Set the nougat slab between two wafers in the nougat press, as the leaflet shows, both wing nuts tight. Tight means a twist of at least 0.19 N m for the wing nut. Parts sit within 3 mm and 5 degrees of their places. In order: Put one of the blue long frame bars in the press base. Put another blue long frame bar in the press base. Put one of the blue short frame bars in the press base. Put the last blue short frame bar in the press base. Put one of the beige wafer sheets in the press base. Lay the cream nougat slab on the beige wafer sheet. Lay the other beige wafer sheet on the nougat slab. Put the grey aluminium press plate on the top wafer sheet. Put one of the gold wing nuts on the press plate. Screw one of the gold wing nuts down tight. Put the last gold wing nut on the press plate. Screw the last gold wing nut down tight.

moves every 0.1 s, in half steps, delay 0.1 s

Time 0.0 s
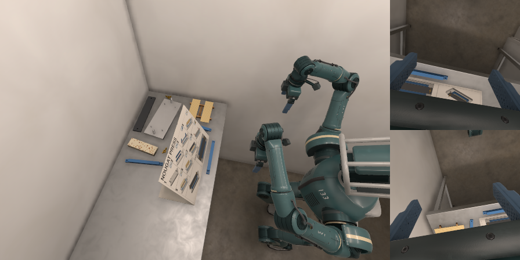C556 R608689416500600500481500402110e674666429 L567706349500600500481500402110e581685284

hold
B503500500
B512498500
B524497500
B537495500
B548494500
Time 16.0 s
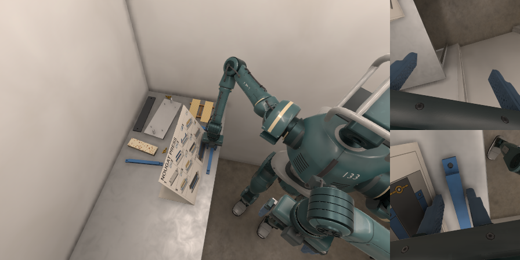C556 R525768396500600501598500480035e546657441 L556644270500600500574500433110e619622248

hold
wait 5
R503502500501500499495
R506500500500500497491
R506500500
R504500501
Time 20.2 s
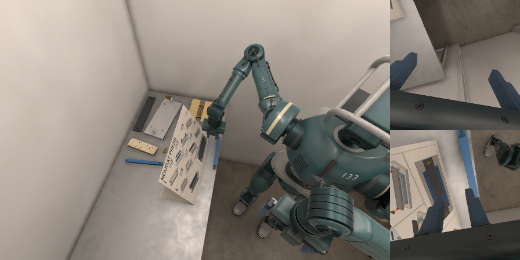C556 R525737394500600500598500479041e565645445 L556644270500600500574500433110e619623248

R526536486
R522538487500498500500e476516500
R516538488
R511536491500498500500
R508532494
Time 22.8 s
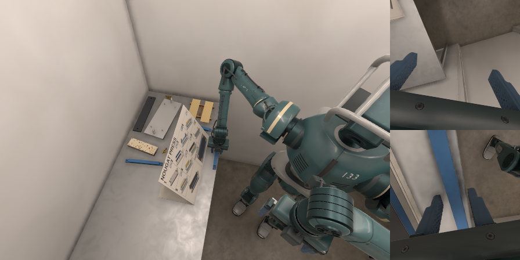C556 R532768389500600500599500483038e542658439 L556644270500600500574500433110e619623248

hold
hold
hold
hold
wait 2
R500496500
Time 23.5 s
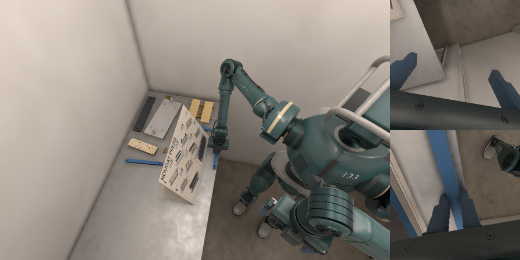C556 R532768389500600500598500482017e542658439 L556644270500600500574500433110e619623248

R497494500
R496490502
R497488503
R495484503
R489480504
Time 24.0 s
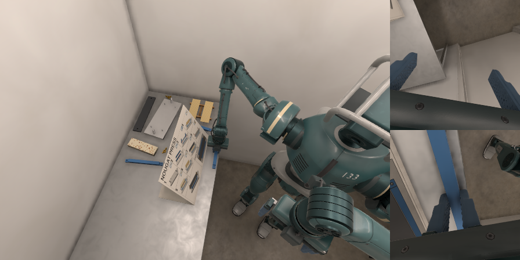C556 R531766390500600500598500482017e544657440 L556644270500600500574500433110e619623248

R488482505
R489488504
R493494502
hold
R500498500
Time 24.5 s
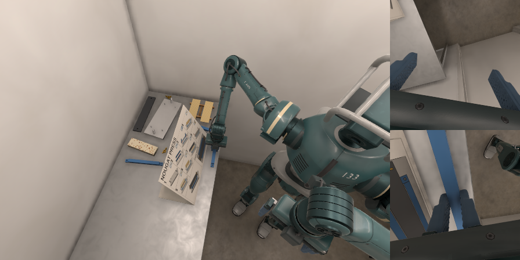C556 R529763390500600500598500482017e546655441 L556644270500600500574500433110e619623248

hold
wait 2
R496488502
R490474505
R485460508500502500500
R481448513
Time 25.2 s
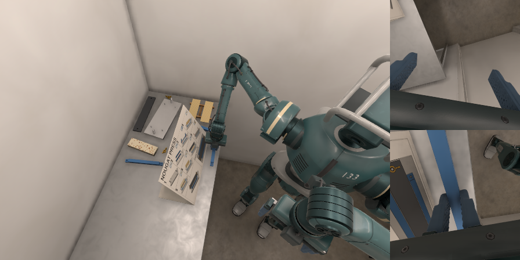C556 R527758391500600500598500482017e549652442 L556644270500600500574500433110e619623248

R478440513499504499500e546476511
R477434511
R475432510500504500500
R475434513
R477436514500504500500e536488505
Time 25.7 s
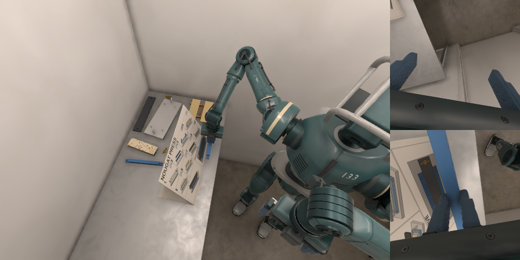C556 R520740395500600500598500479017e560646444 L556644270500600500574500433110e619623248

R475436516
R475436513500502500500
R478436513500502500500
R479434511500504500500e521496503
R479434511500504500500
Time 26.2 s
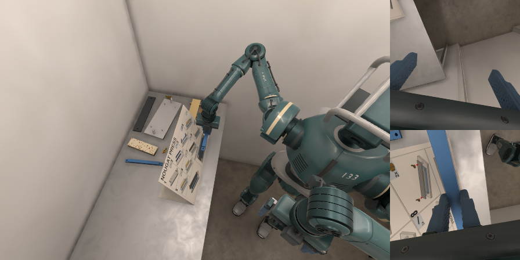C556 R515724398500600500597500476017e567643445 L556644270500600500574500433110e619623248

R477436511500504500500
R477438511500504500500
R477436511
R475432513500504500500
R475432513
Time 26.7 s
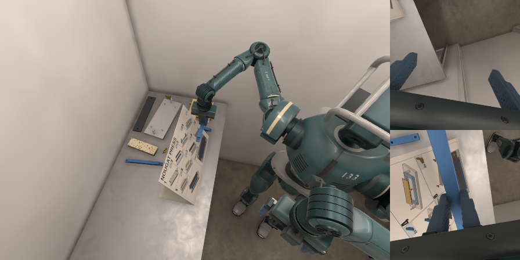C556 R509707401500600500596500473017e569642445 L556644270500600500574500433110e619623248

R477434511500504500500e491498498
R479442511
R484450510500502500500
R488464508
R493476505500502500500
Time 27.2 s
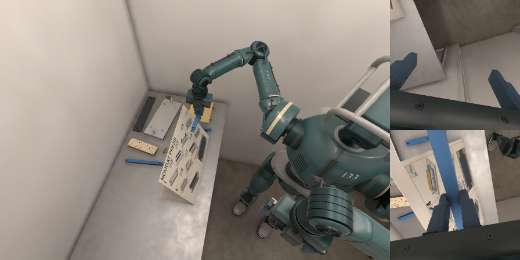C556 R504693403500600500596499471017e567640444 L556644270500600500574500433110e619623248

R496488502
R499496501
hold
hold
B501499500
B502495500
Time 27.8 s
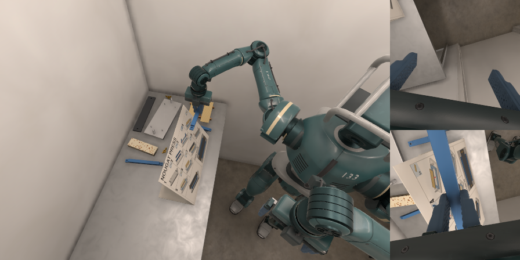C556 R504692404500600499596500471017e567640444 L556644270500600500574500433110e619623248

B504489500
B506483500
B509477500
B510472500
B512468500
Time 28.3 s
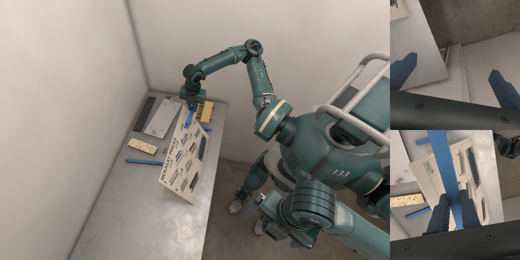C556 R494691407500600500596500471017e558640448 L546644274500600500574500433110e610623252

B513466500
B514464501
B514463501
B514463500
B514463500
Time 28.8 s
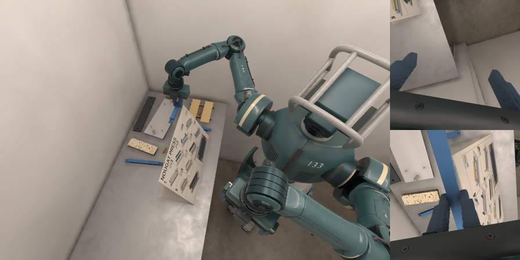C556 R474692415500600499596499471017e539640455 L526644282500600500574500433110e591623259

B513465500
B512468500
B510473500
B509477500
B507482500
